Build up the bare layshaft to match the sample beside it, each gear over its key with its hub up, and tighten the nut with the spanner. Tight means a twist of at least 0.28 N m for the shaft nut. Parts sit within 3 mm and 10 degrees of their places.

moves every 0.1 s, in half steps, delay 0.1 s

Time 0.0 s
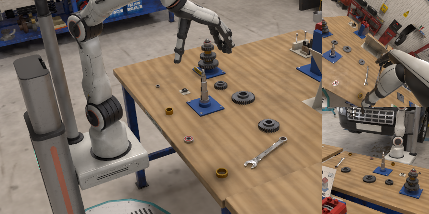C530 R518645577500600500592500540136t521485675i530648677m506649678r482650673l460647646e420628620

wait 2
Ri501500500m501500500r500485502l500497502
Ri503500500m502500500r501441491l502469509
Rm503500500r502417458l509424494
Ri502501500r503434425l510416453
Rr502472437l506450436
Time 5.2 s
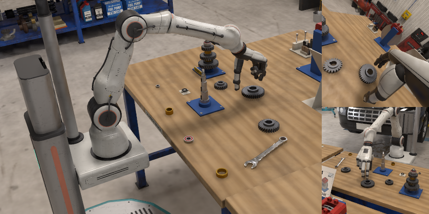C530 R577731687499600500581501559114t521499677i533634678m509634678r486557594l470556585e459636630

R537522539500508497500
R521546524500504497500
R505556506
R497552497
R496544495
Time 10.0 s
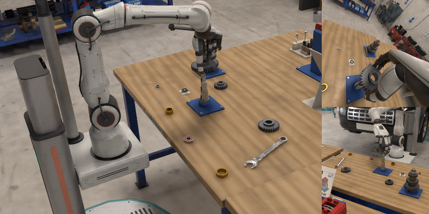C530 R527699674500600500528500596094t522505677i534621678m509621678r485561580l469559572e421628618

hold
R496514501
R493534501
R494558500
R497570497
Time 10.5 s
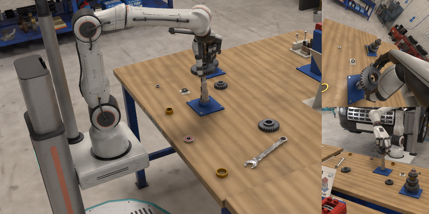C530 R526705674500600500528500596094t522505677i534621678m509621678r485561580l469559572e422628618

R500578497
R500572497
R499558498
R497544500
R497532500
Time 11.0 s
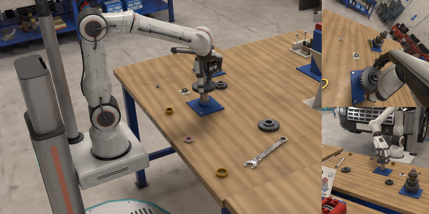C530 R526725674499600500528500596094t522505677i534621678m509621678r485561580l469559572e426628619

R499524498
R497524497
R497524497t503541496
R499522498
R496518498
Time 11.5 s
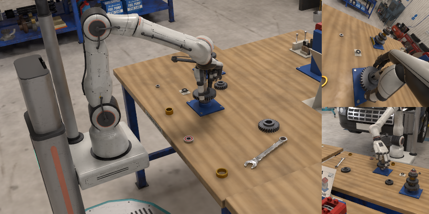C530 R526734674500600500528500596094t521505677i534621678m509621678r485561580l469559572e430628619

R496506498
hold
R497496497
hold
R497500497t502531498i499484499m500484497
Rt500510500i500494500m500494499
R497498497500500500500t500499500i500501500m500501500
Rt500499500m500501500
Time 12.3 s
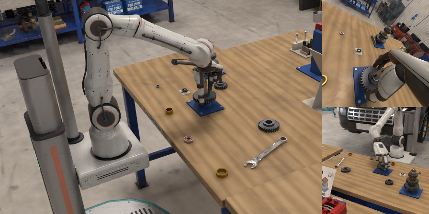C530 R526736674500600500528500596095t521504677i534621678m509621678r485561580l469559572e431628620

R497496497t500499500i500502500m500502500
R499490498t500498500i500502500m500502500
R499480498t500495500i500507500m500507500r500499502l500499502
R499462498t500496500i500509500m500509500r500498506
R500444497t500499500r500499505l501497507
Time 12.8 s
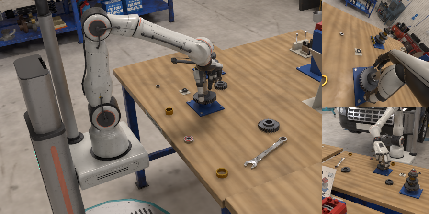C530 R526734674500600500528500596104t521501677i534626678m509626678r485560580l469559573e430628619

R499424498t500502500r500498509l501499504
R499406498l502497505
R499388498r500499506l501498504
R501384492l501498504
R502410456r500500502
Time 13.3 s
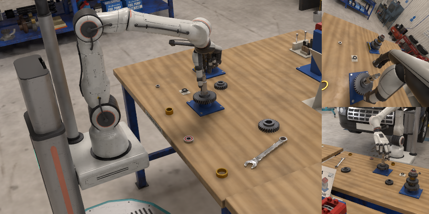C530 R526712674501600500528500596111t521500677i534632678m509633678r486557592l470555581e422628618

R503444415l500501502
R505472387
R506484376
R506498376l501501501
R505508378
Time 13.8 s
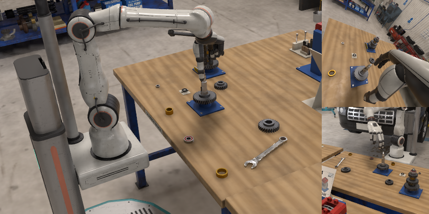C530 R527697651501600501528499596111t521501677i534633678m509633678r486557594l469555584e418628618

R505522378
R505534381
R505546381
R504550385
R504554385
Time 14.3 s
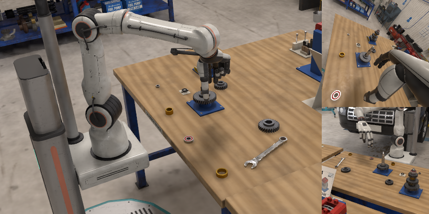C530 R528703619501600501528498596111t521501677i534633678m509633678r486557594l470556585e426628617

R505554384
R505554384
R504554383
R504554385
R503552388
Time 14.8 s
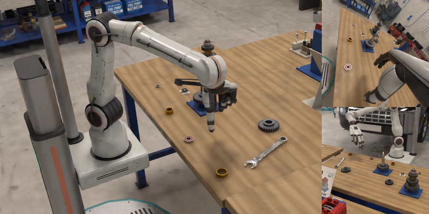C530 R529717587501600501528499596111t521501677i534633678m509633678r486557594l470556585e440630607

R505552387
R505550390
R502542408
R501536428
R500532455
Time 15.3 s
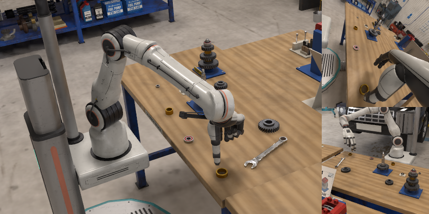C530 R530730558500600501528499596111t521501677i534633678m509633678r486557594l470556585e453637591

R499530480
R499518496
hold
hold
hold
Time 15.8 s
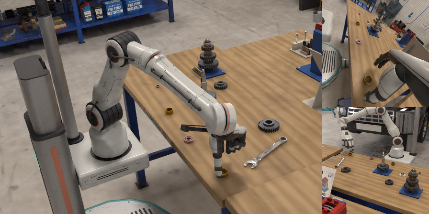C530 R530736552500600500528500596111t521501677i534633678m509633678r486557594l470556585e455640586

hold
hold
hold
R497500503
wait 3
R500516503t500506500i500494500m500494500
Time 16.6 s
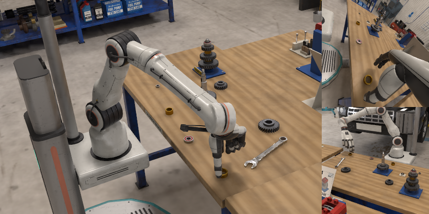C530 R530736552500600500528500596111t521501677i534633678m509633678r486557594l470556585e455640587

R498534504t500512500i500488500m500489500
R498540504t500512500i500488500m500488500
R498536501t500511500i500488500m500488500
R498528501t500510500i500488500m500488500
R498520501t500510500i500488500m500488500
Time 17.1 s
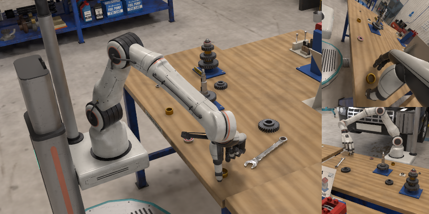C530 R530745552500600500528500596083t521514677i534618678m508619678r486557594l470556585e457641585

Rt500510500i500495500m501490500
Rt500508500i500495500m501495500
R498498501t500502500m500497500
Rt500498500i499500500m500499500
Rt500503500i499498500m500496500r500500499l500500499
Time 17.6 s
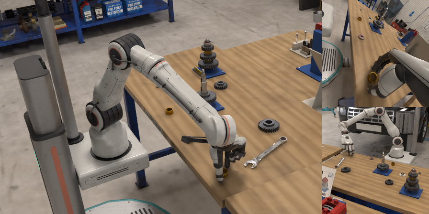C530 R530747552500600500528500596057t521527677i534605678m509605678r486557594l470556585e458642584

Ri500495500m500495500r500500501l500499500
Rt500505500m500495500r500500501
Rt500505500i500495500m500495500
Ri500495500m500495500
Rt500504500i500495500m500495500
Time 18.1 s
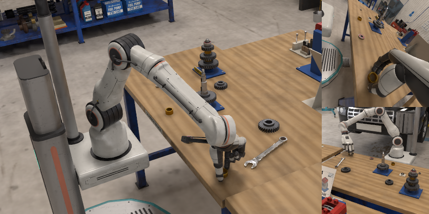C530 R530747552500600500528500596045t522532677i533599678m509597678r486557594l470555585e457642584

Rt500504500i500495500m500495500
Rt500505500i500495500m500495500
Rt500505500i500495500m500499500
Rt500502500i500499500m500499500r500500499
Rt500507498i499498499m500496498r500500498l500501498
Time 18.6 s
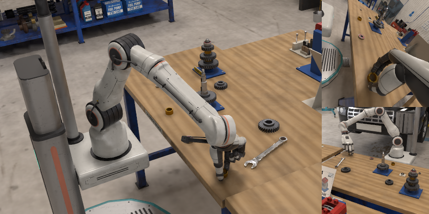C530 R530747552500600500528500596036t522536677i534593678m509593678r486557594l470555585e457642584

Rt501513497i499495498m500493497r500500496l501500496
Rt500511498m500494498r500500496l501501496
Rt500511498m499494498r500500496l501501496
Rr500500496l501501496
Ri499495499r500501496
Rr500501496l500501497
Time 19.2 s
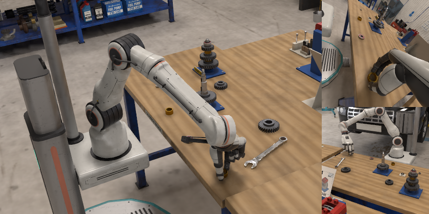C530 R530747552500600500528500596034t521537677i534593678m508592678r486557588l470556579e457642584

Rt501511497r500501496l500501497
hold
R500496503r500501496l500501497
R498480504
R497462508
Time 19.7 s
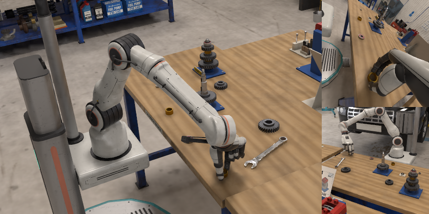C530 R530747552500600500528500596034t521537676i533593678m508592678r486558582l470558574e457642584

R497450527t501511498r499502499l500501499
R498448549
R498450576t501512497i499493498m500494498r499502499
R496454596t502514497m500493498
R494454606t502515497i499492498
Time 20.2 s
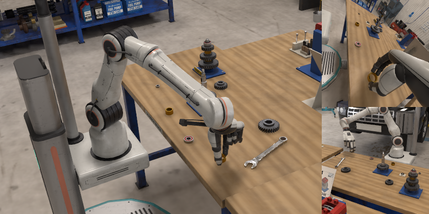C530 R530735562500600499528501596033t521537676i533593678m508592678r486560580l469559572e452636593

R494450606
R495444610
R496444607m500493497
R496442605
R494440603
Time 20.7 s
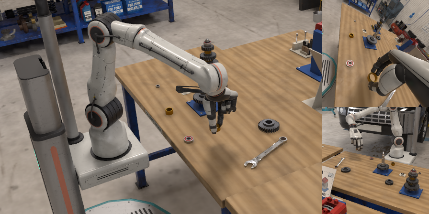C530 R529722592500600498528502596033t521538676i534593678m508591678r485560580l469559572e438629609

R493440604
R494438603
R497438603
R497440606
R497450609
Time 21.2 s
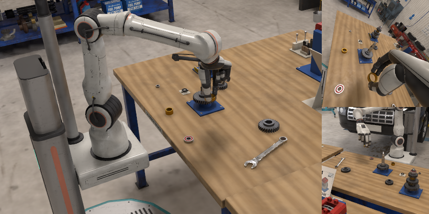C530 R528705620500600498528502596033t522538676i534593678m508591678r485560580l469559572e425628617

R496460615
R495474619
R493486617
R494496609
R496502599
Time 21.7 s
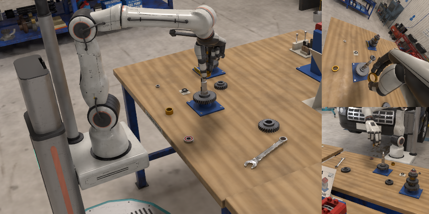C530 R527696651499600498528502596033t522538676i534592678m508591678r485560580l469559572e420628618

R497504582
R497506566
R498508544
R498508525
R501506510
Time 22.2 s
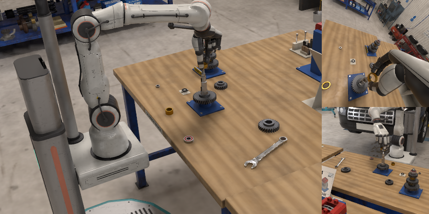C530 R526698672500600498528502596033t522538676i534592678m508591678r485560580l469559572e421628617

hold
hold
R499498498
hold
hold
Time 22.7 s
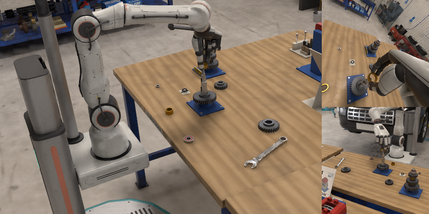C530 R526699674500600500528500596033t522538676i534592678m508591678r485560580l469559572e421628617

hold
R500498497
hold
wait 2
R499518498
R499542498
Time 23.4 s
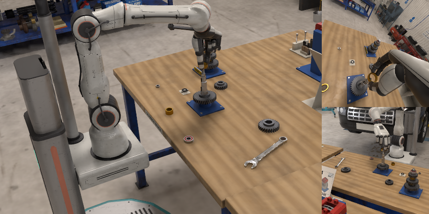C530 R526699674500600500528500596033t522538676i534592678m508591678r485560580l469559572e421628617

R500564500
R499574498
R499572498
R499562498
R499548498
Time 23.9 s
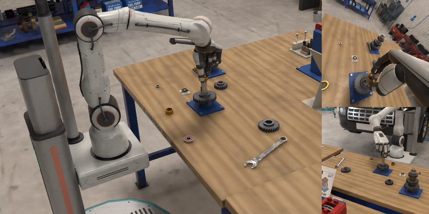C530 R526716674500600499528501596033t522538676i534592678m508591678r485560580l469559572e424628618

R499536498
R500530497
R499530498
R499526498
R497522500
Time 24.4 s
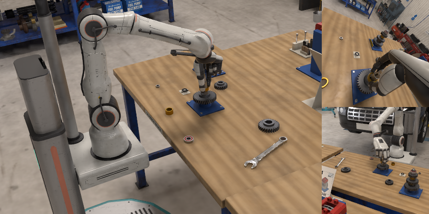C530 R526727673500600500528500596033t522538676i534592678m508591678r485560580l469559572e427628619

R497512500
R499504498
hold
hold
R499500498t500511498i499494499m501495499
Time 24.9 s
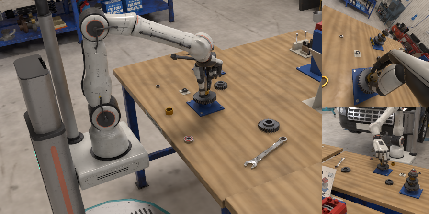C530 R526730673500600500528500596033t521538676i534592678m508591677r485560580l469559572e428628619

R499502498t500504500i500498500m500498500
Rt500499500i500501500m499500500
R499498498t501499500m499501500
R500488500t501498499i500502499m500502499
R500474500t501498500i500503500m500502500
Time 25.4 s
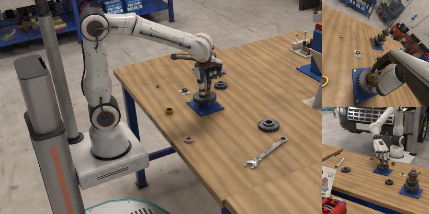C530 R526730673500600500528500596036t521536677i534594678m508593678r485560580l469559572e428628619

R499456498t500495500i500506500m500507500r500499502l500499502
R499438498t500490500i500511500m501513500r501496504
R499418498t500486500i500515500m501516500r500498508l501497507
R503404497t500484500i500517500m501517500r500499506l501498504
R517412486t500484500i500516500m500516500r500500504l501498507
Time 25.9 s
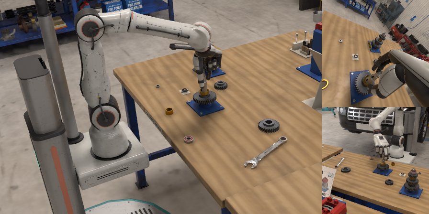C530 R526717673501600500528500596060t521525677i534606678m509607678r486557584l469558575e423628618

R536438468t500490500r500500503l501499506
R562486446500498503500t500496500r500500503
R579532429500496503500r500500503
R586554422498496501500r500500503l500500501
R586554422500496500500r500500503
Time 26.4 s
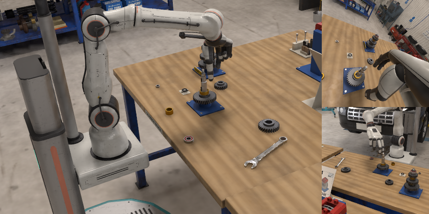C530 R538706663500600500526500596091t521510677i534622678m509622678r486557591l470555584e433628619

R586554422
R588554421499498498500
R588554421499496498500
R586550422
R586548422497498497500
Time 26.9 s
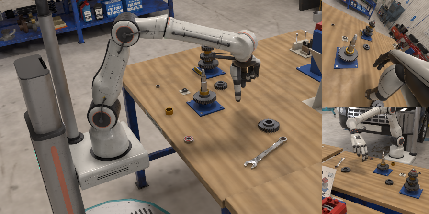C530 R562721642499600501523500597091t521510677i534622678m509622678r486557594l470555584e459635615

R584542426497496497500
R573538434
R560534445499498498500
R536528466
R518526484
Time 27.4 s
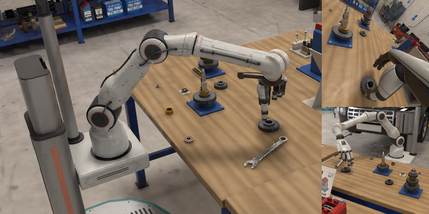C530 R583732623499600500520500598091t521510677i534622678m509622678r486557594l470555584e482651607

R505516496
hold
hold
hold
hold
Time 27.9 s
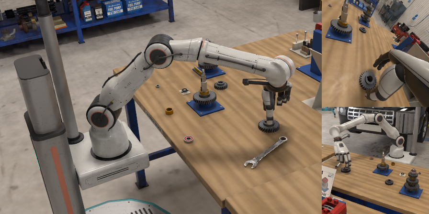C530 R585736620499600500520500598091t521510677i534622678m509622678r486557594l470555584e484653606

hold
R497496503
hold
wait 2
R498516501
R500534500
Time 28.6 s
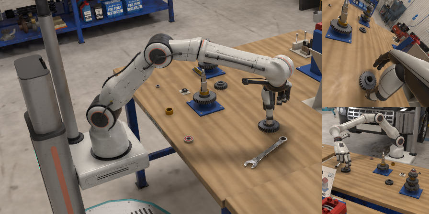C530 R585736621500600500520500598091t521510677i534622678m509622678r486557594l470555584e484653606

R500542500
R499538498
R497528500
R497518500500500497500
R496508501
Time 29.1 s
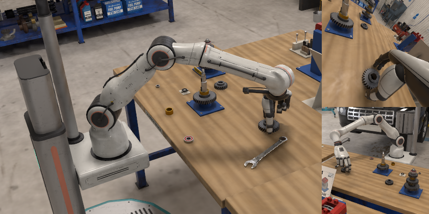C530 R586746620499600500520501598091t521510677i534622678m509622678r486557594l470555584e486655606

R497502500
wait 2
Rt500503500i500496500m500497500
Rt500505500i500494500m500495500
Ri500494500m500495500
Rt500504500i500495500m500495500
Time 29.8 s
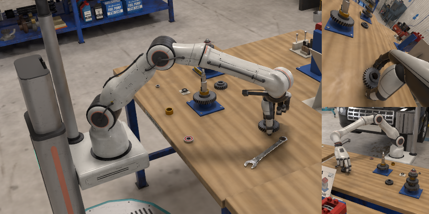C530 R586747621500600500520500598085t521513677i534618678m509620678r486557594l470555584e486655606

Rt500504500i500499500m500495500
Rt500504500m500495500
Rt500501500i500499500m501500500
Rt501514499i499491500m500493499r500500498l501500498
Rt502530496i498484499m500486497r500500496l501501496
Rt502540492i498479497m499480495r500500496
Rr500500496l501501496
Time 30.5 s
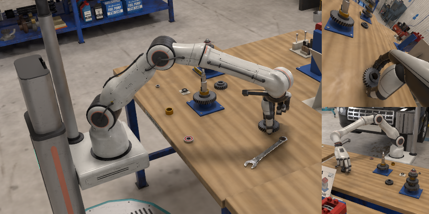C530 R586747621500600500520500598075t522518677i534615678m509614678r486557592l470556582e486655606

Rt503541492i498477497m500479495r500500496l501501497
Rr500501496l500501497
Rr500501496l500501497
hold
Rt503541491r500501496l500501497
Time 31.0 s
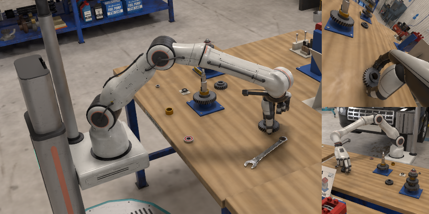C530 R586747621500600500520500598074t521519677i534615678m509614678r486558585l470558577e486655606

hold
Rr499501497l500501497
hold
R497486500r499502498l500501499
R496470501
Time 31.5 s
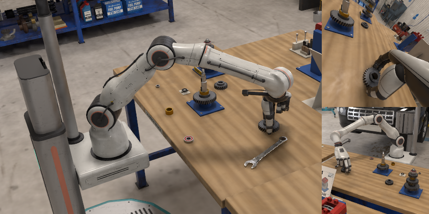C530 R586747621500600500520500598074t521519677i534615678m509614678r486559580l469559573e486655606

R486448512500496500500
R473436524500492500500
R455428539500488500500
R438428554500484500500
R429428565500482500500
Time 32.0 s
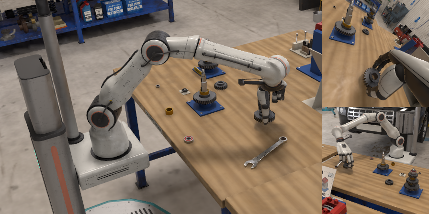C530 R580736625501600500515500599074t521519677i534615678m509614678r485560580l469560572e480649608

R425426566500480503500
R425420563500480503500
R428418560501480502500
R428414563503480503500
R428414563501480504500
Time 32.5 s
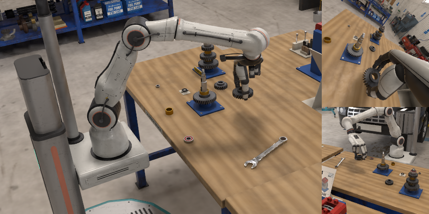C530 R561716642502600499496501600074t521519677i534615678m509614678r485560580l469560572e464637616

R425420566501480504500
R420430570501478504500
R420450570500478503500
R422472568500480503500
R428490560501482504500
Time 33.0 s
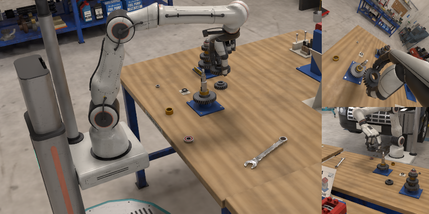C530 R541698661502600499477501597074t521519677i534615678m509614678r485560580l469560572e449632620

R440500550503484503500
R455504537503486503500
R472506522501492502500
R484504512501496502500
R493498504
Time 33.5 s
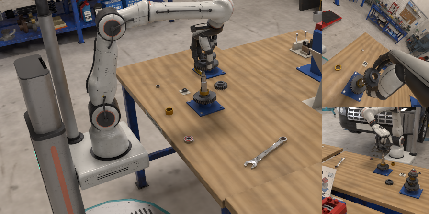C530 R527698673501600499464501593074t521519677i534615678m509614678r485560580l469560572e442630622

hold
R499496498501500502500
hold
R499504498
R499520496
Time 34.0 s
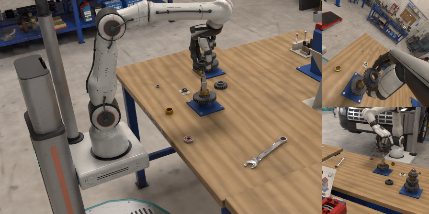C530 R526699674500600500463500593074t521519677i534615678m509614678r485560580l469560572e442630622

R498538494498500501500
R499552496
R496554498
R497544500
R499532498
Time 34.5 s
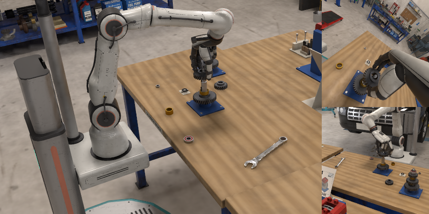C530 R526711674499600499463501593074t521519677i534615678m509614678r485560580l469560572e444630623

R499526498
R499522498
R497524497t505541491
R497522497
R497522497
